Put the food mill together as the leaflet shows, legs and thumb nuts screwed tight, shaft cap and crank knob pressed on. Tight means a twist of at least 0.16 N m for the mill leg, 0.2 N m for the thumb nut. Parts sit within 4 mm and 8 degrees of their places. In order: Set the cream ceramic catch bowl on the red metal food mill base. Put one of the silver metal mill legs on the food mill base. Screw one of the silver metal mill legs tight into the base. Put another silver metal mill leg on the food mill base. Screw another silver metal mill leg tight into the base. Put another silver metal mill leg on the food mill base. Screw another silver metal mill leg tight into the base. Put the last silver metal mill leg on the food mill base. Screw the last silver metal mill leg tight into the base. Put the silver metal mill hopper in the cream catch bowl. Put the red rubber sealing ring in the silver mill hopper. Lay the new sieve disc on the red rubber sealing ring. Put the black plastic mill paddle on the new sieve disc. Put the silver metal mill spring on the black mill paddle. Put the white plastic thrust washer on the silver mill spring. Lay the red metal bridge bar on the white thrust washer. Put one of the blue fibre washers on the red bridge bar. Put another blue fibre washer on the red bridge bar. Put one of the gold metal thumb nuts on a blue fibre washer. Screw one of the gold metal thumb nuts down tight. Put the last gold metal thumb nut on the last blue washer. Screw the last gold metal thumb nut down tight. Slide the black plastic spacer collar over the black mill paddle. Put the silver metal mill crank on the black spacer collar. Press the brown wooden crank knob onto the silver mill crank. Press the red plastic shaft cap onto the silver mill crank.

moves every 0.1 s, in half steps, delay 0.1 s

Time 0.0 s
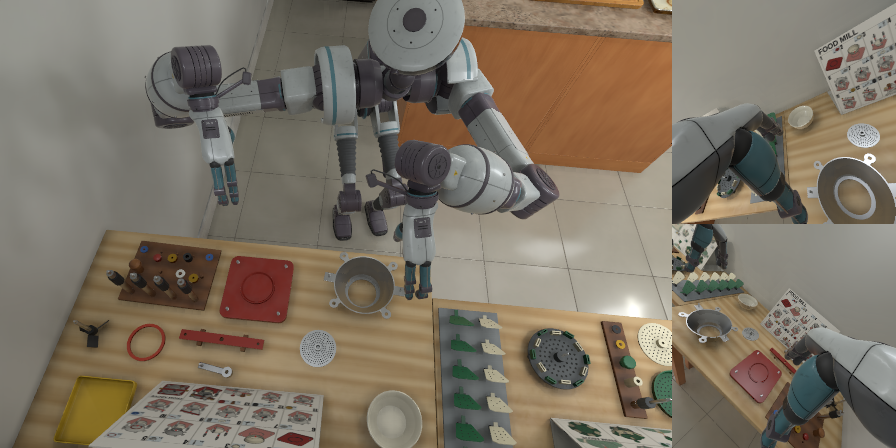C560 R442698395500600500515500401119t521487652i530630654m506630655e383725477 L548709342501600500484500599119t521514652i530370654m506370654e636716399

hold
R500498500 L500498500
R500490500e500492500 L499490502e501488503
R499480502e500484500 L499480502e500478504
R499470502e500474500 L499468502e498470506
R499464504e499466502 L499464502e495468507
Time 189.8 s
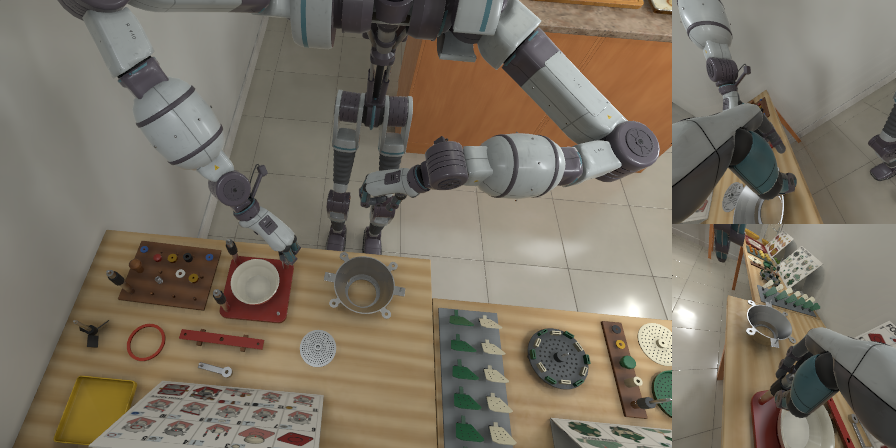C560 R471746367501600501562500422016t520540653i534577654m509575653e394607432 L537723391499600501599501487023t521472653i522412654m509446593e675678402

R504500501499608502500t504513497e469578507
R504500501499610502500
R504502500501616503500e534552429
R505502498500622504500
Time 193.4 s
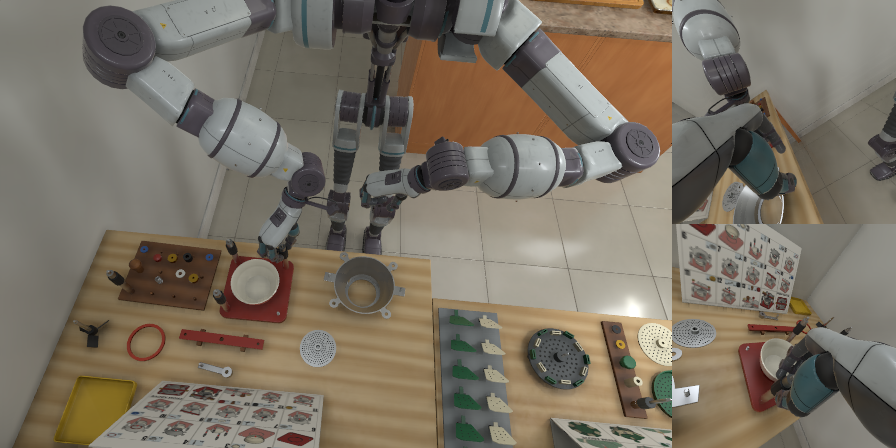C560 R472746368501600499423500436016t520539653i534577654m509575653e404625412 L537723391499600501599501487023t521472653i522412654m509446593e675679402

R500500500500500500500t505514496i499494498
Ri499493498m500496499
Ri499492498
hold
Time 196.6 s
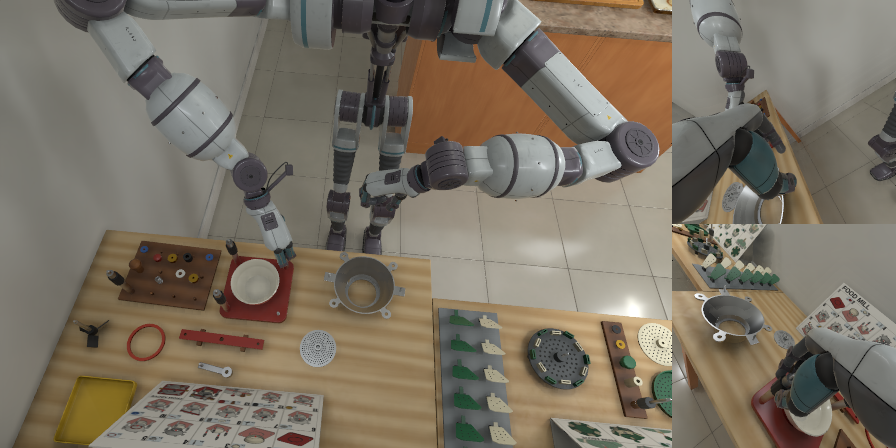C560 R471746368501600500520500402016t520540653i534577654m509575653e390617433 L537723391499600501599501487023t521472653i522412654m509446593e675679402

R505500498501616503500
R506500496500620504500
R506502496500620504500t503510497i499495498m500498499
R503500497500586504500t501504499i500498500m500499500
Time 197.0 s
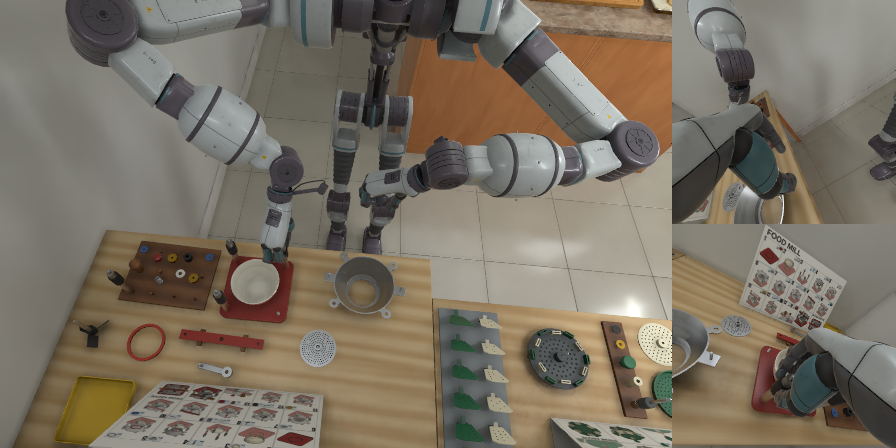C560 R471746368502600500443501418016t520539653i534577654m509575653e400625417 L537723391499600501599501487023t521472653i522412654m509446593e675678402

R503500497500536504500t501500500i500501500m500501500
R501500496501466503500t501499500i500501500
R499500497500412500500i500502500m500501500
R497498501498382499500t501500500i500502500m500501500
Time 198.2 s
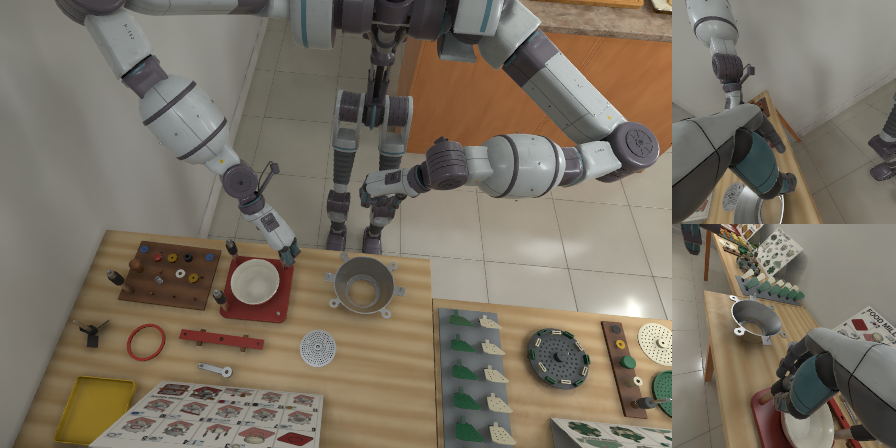C560 R471746368500600498576499435025t521535653i534581654m509581654e398603428 L537723391499600501599501487023t521472653i522412654m509446593e675679402

R497500497503418499500t500505500i500497500m500496500
Rt500505500m500495500
R499502502503526499500t500504500i500496500
R501498503502580501500t500501500i500501500m500499500
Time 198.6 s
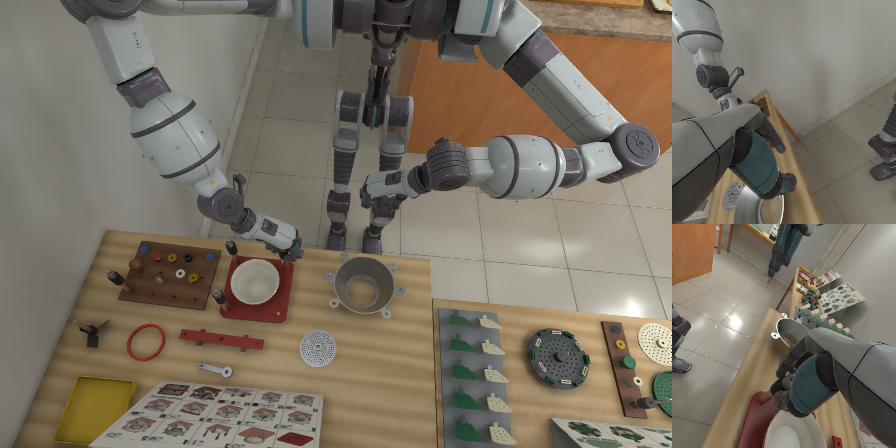C560 R471746367500600499597499475019t521538653i534579654m509577655e403602423 L537724390499600501599501487023t521472653i522412654m509446593e675679402

R500498504502608501500t501506498i499499500m500498499
R500500506502612501500t502512497i499496499m500496498
R501502503499610502500t502514496i499494498m500495497e445562543
R504502501499608502500
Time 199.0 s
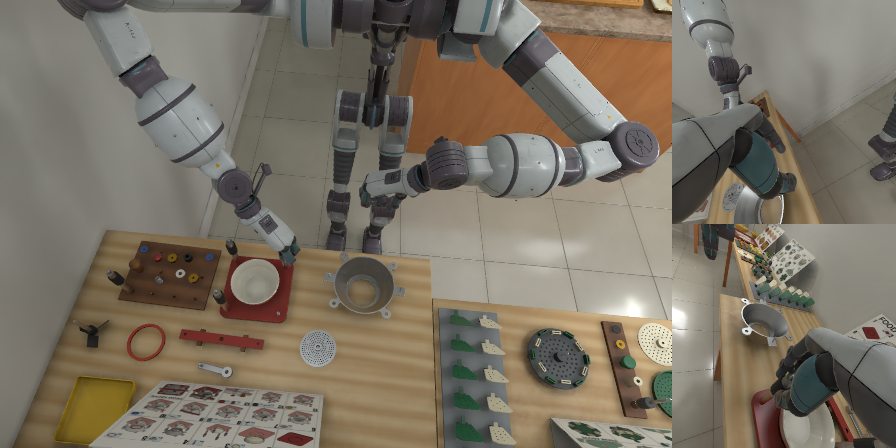C560 R471746368501600501557500418016t521540653i534579654m509576654e393609433 L537723391499600501599501487023t521472653i522412654m509446593e675679402

R504500500499608502500i499493499m499494498e489562485
R504500500499612502500t503513497i499494499
R505502498500618504500
R503502497500624504500e568540398
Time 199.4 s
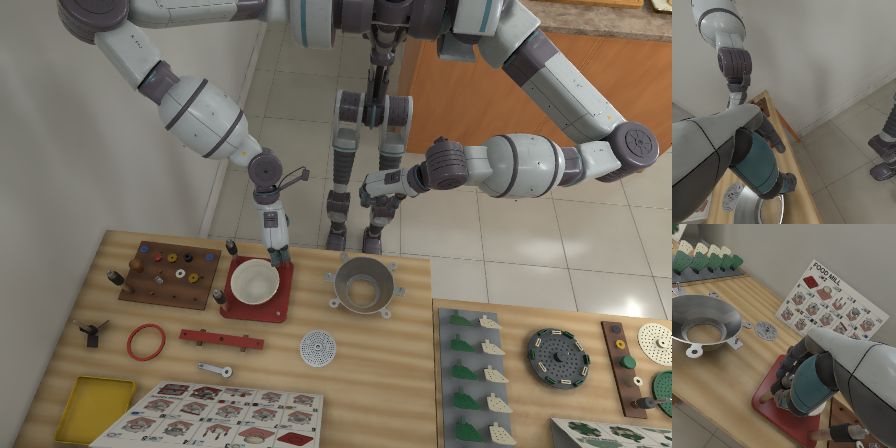C560 R471746368502600500484501401015t520540653i534577654m508575654e394620426 L537723391499600501599501487023t521472653i522412654m509446593e675679402

R504502495500624504500
R503502497500588504500t503511497i499496499m500497499
R503502497500542504500t503510497i499497499m501498499
Ri500498499
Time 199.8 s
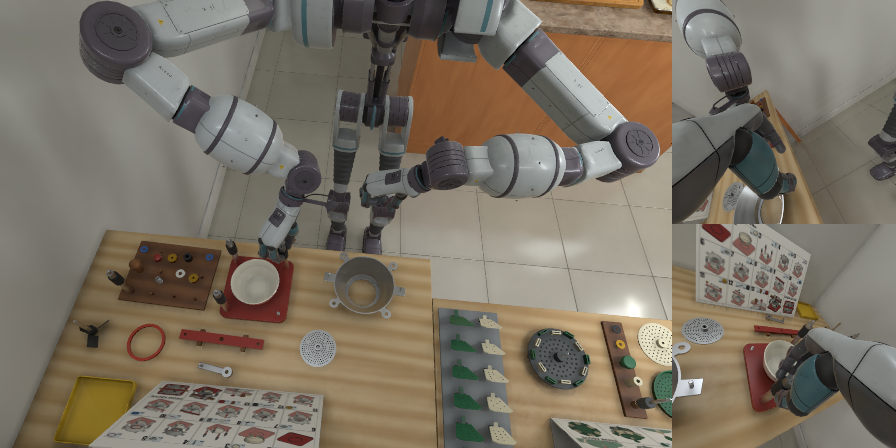C560 R472746368502600500424501435016t519540653i533577654m508575654e404625412 L538723390499600501599501487023t521472653i522412654m509446593e675679402

Rt504509498m500498499
Rt504511497i500497499m500497499
R501500498500500500500t504513497i499495499m500496499
hold
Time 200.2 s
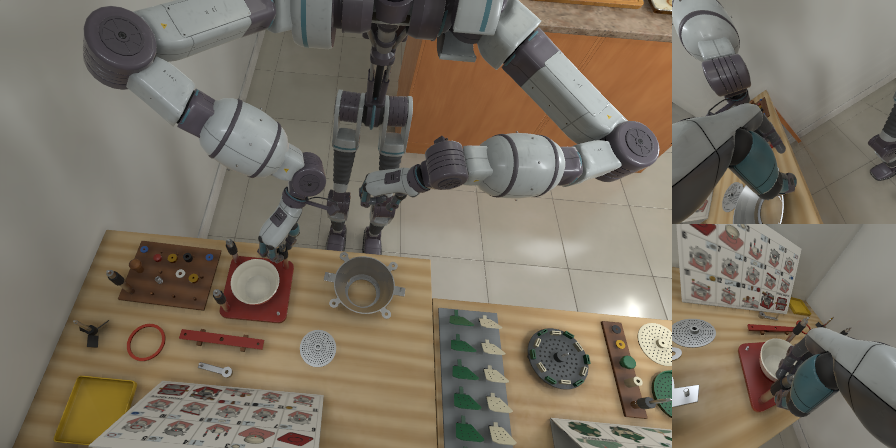C560 R472746368501600499423500436016t520540653i534577654m509575654e405625412 L537723391499600501599501487023t521472653i522412654m509446593e675679402

Rt504512497
hold
Rt503508498i499497499m500497499
R502502494500502500500t500503500i500499500m500499500
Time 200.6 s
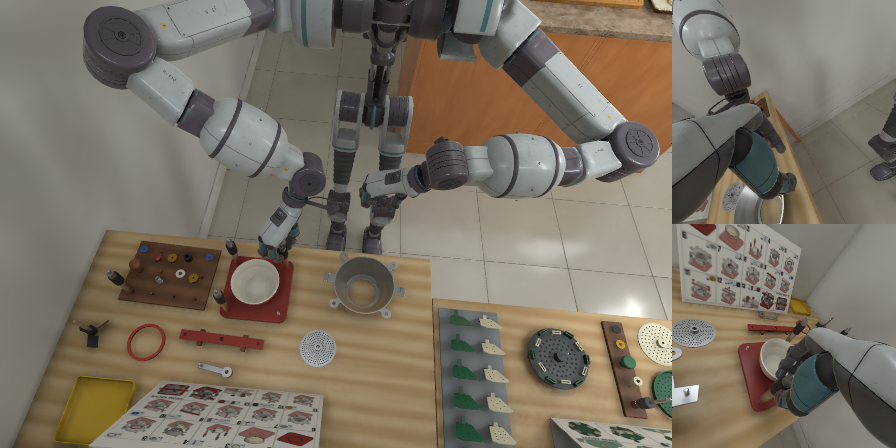C560 R472746368501600499423500436016t521540653i534578654m509575654e404625412 L537723391499600501599501487023t521472653i522412654m509446593e675679402

R502502494500494500500t499500500i500501500m500501500
R502502494500450500500t500499500
R499502497500404500500i500501500m500502500
R497500501499380497500t501500500i500502500
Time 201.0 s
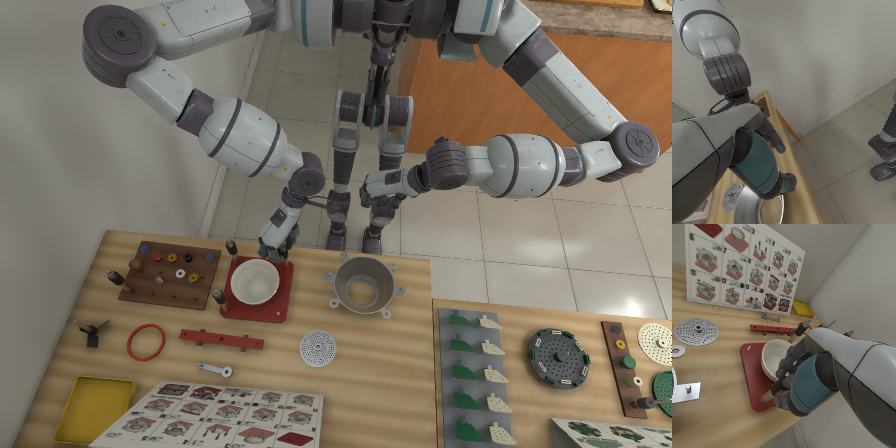C560 R472746367500600500438500422020t520537654i534578654m509577654e400622417 L538723390499600501599501487023t521472653i522412654m509446593e675679402

R496498505497378497500t500499499i500503500m500503500e430464604
R497496503498382495500i500502500
R497498501498388495500
R498498499500392496500t500499500m500502500e503442525
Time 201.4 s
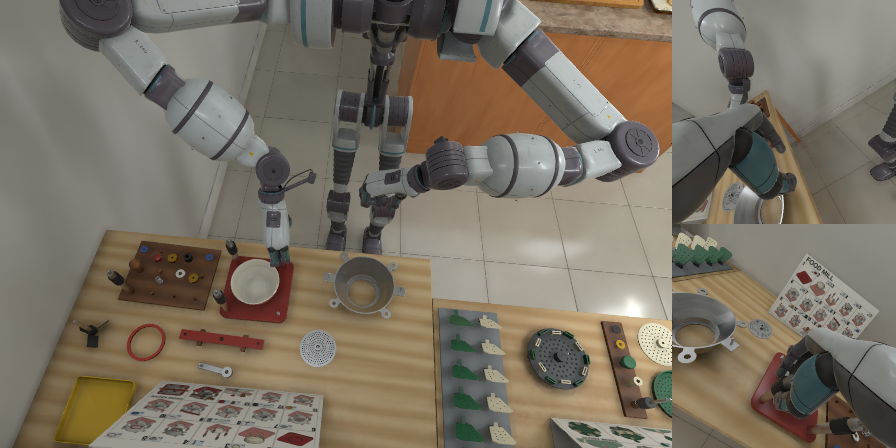C560 R471746368499600500515500401024t520536653i534581654m509580654e391614433 L537723391499600501599501487023t521472653i522412654m509446593e675679402

R497498497499392497500
R498498495499390497500t501499500
R499498497501386496500
R498500499503392497500t501502500i500498500m500498500e558474439
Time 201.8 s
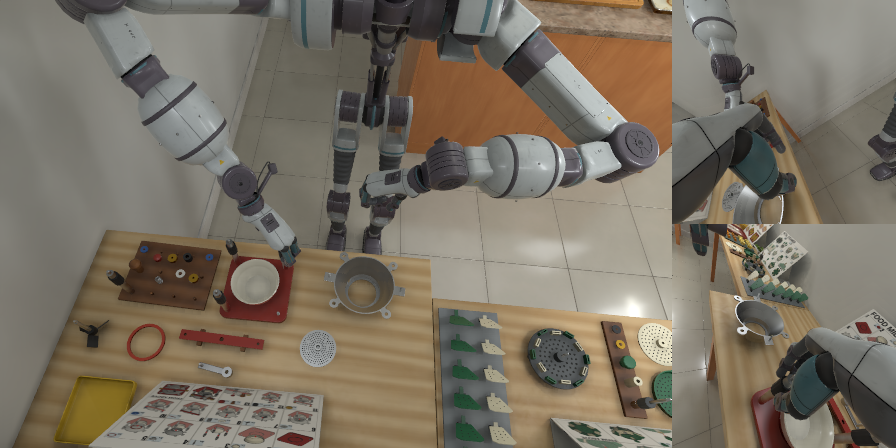C560 R471746368500600498579499438025t521535653i534581654m509581654e399603427 L537723391499600501599501487023t521472653i522412654m509446593e675679402

R498498499503428499500t500504500i500496500m500495500
R498502499503478499500i500495500
R499502502503544499500t500503500
R499500502502592501500i500499500
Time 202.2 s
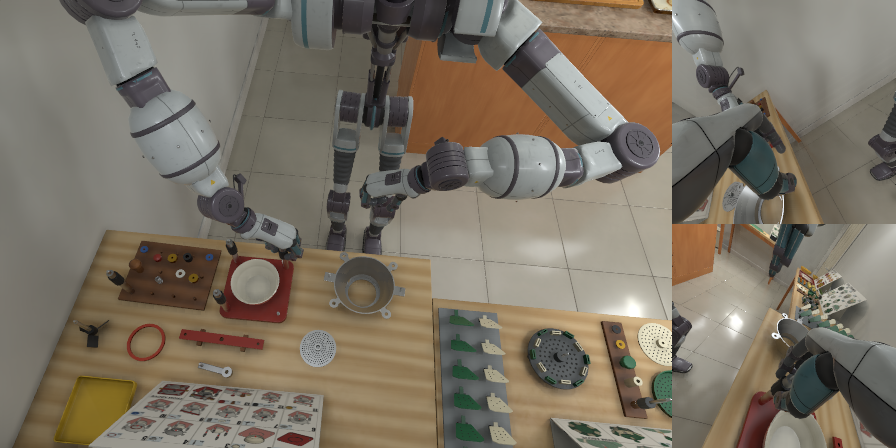C560 R471746367500600499596499472019t521538653i534578655m509577655e402602424 L537723390499600501599501487023t521472653i522412654m509446593e675679402

R500498504501612503500t501507498i499498499m500498499
R500500504499610502500t502512497i499495498m500495498
R501502503499608502500m500495497
R502500501499608502500t502512497i499493498m499493497e461580517
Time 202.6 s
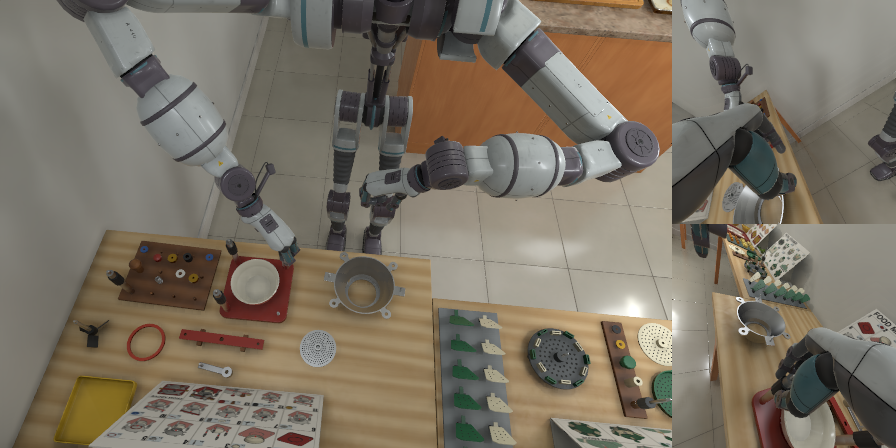C560 R471746368500600500552500415016t521540652i534577654m509577654e392610433 L537723391499600501599501487023t521472653i522412654m509446593e675679402

R503500499499608502500e493568478
R503500499499612502500
R503502497499616502500
R504502495500622504500e571538395
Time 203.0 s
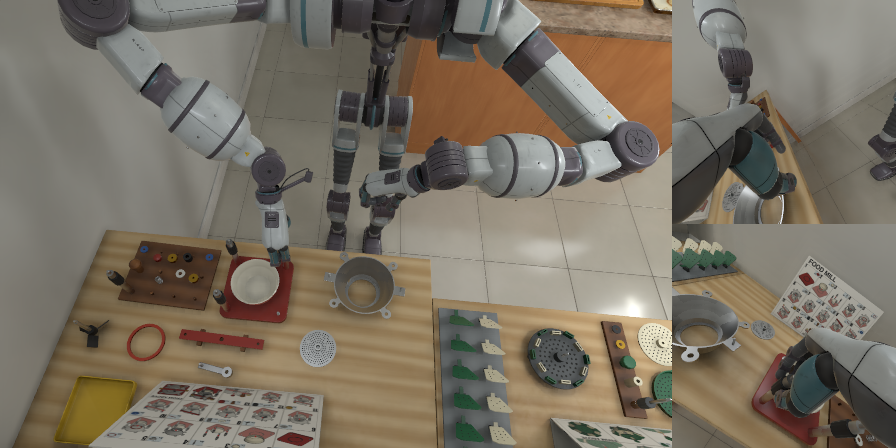C560 R471746368502600500479501402016t521539653i534576654m508575654e393622426 L537723391499600501599501487023t521472653i522412654m509446593e675679402

R504502495500618504500t502509498i499496499m500496499
R503502497500580504500t501503499i500499500m500499500
R503500497500530504500t501500500i500501500m500501500
R499500497501462503500i500501500
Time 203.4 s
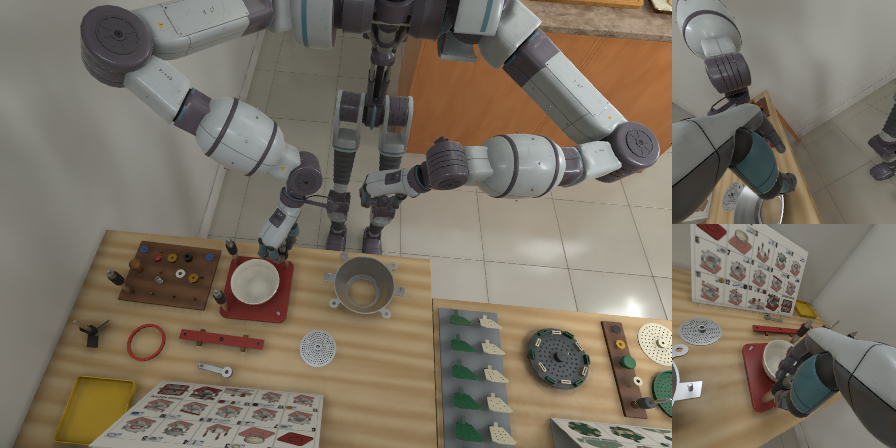C560 R472746367502600499423501436017t520538653i534576654m508576654e403627413 L538723390499600501599501487023t521472653i522412654m509446593e675679402

R498500499500408500500t501500500i500502500m500501500
R497498503498380499500t501500500i500502500m500501500
R496498505496376499500t499499500i500503500m500502500e432466602
R497498503497382497500t499499499
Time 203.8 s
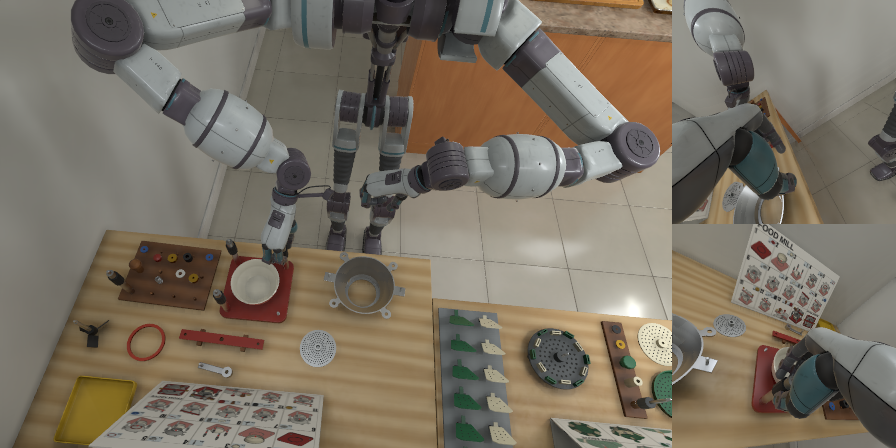C560 R472746368499600501473500404020t522537653i534578654m508578654e393620427 L537723391499600501599501487023t521472653i522412654m509446593e675679402

R497498501498386495500
R498498499500390496500m500502500e503438527
R497498497500392496500t500499500i500501500
R497498497500394496500m501502500
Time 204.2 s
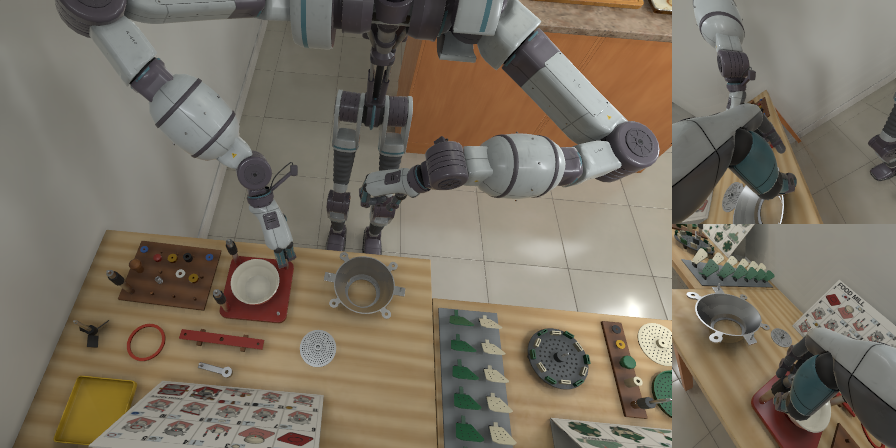C560 R471747368499600499549500413023t521536652i534580654m508580654e392609433 L537723391499600501599501487023t521472653i522412654m509446593e675679402

R499498497501390496500t500499501
R499498497501390498500m501500501e570464431
R499498497503422499500t501503501i500496501m500496501
Rt501505500i500496500
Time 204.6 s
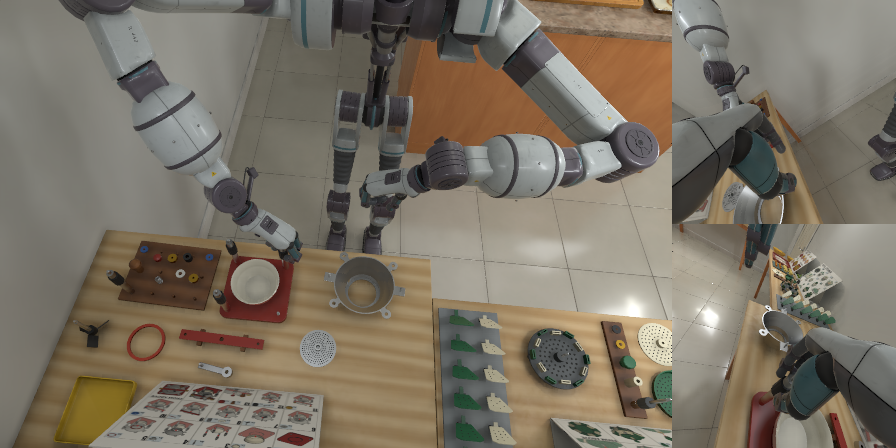C560 R471746367500600498595499469025t521535653i534581654m509581655e404601423 L537723391499600501599501487023t521472653i522412654m509446593e675679402

R499502502503532499500t501505500i500496500m500496500
R499500502502584501500t500504499m500498499
R499500504502610501500t501509498i499497499m500496498
R500500504501612503500t502513496i499494498m499495497e436552559
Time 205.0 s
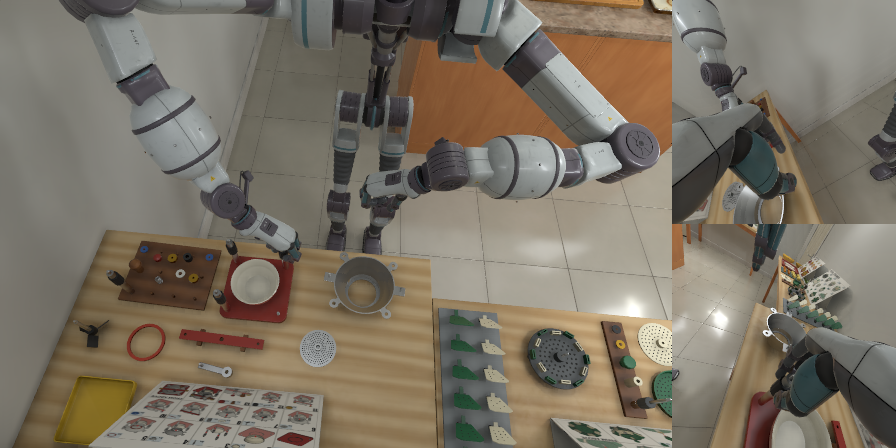C560 R471746367501600501582500443018t521538653i534578655m509577655e398604429 L537723390499600501599501487023t521472653i522412654m509446593e675679402

R501500503499608502500m499494498e451560539
R502500501499608502500t502513497i499493498m500493498
R504500500499608502500e489562483
R503500499499614504500m500495498
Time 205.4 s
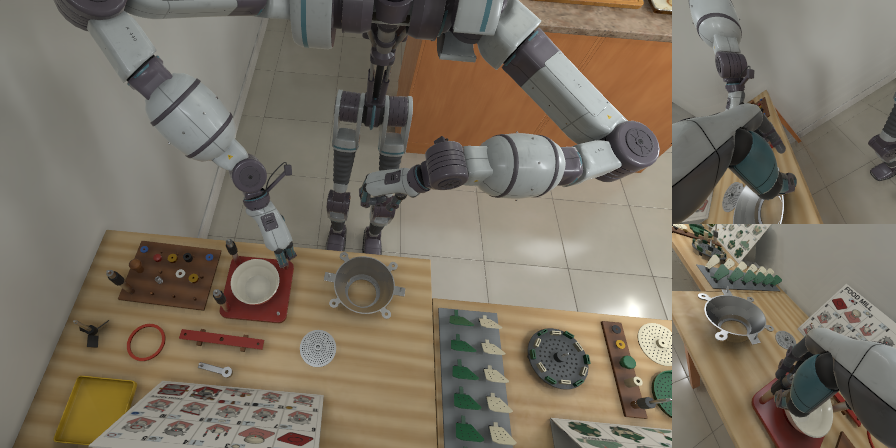C560 R471747368501600501521501402015t520540653i534577654m509575654e391615432 L537724391499600501599501487023t521472653i522412654m509446593e675679402

R505500498499618504500t502512497e549546414
R506502496500624504500t502510497i499496499m500497499
R504502495500622504500t502508498m500498499
R504500495500584504500t503508498i499497499
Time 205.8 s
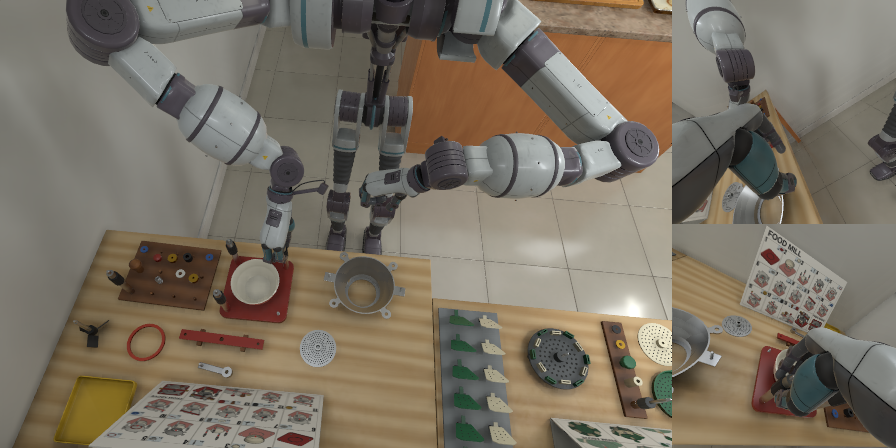C560 R472746368502600500443501418016t520539653i534576654m509575654e401624415 L537723391499600501599501487023t521472653i522412654m509446593e675679402

R503500497500536504500
R501500496501508503500
Rt504509498
Rt504510498i499496499m500497499
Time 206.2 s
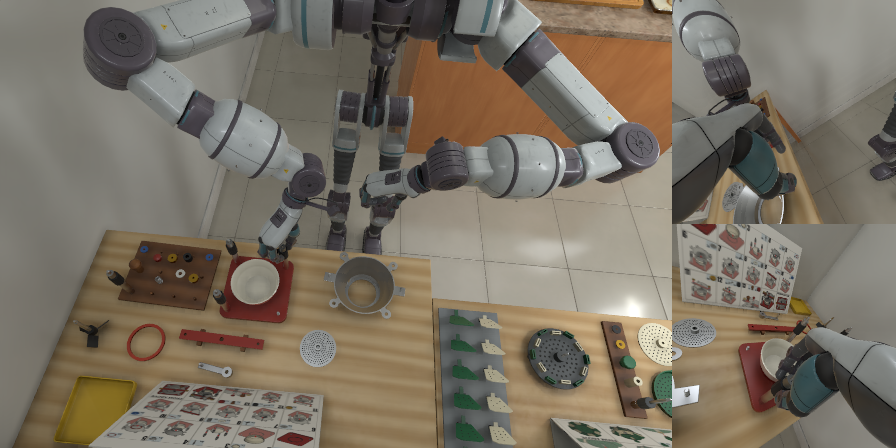C560 R472746368501600500423501436016t520539653i534576654m509575654e405625411 L537723391499600501599501487023t521472653i522412654m509446593e675679402

R501500498
hold
hold
hold
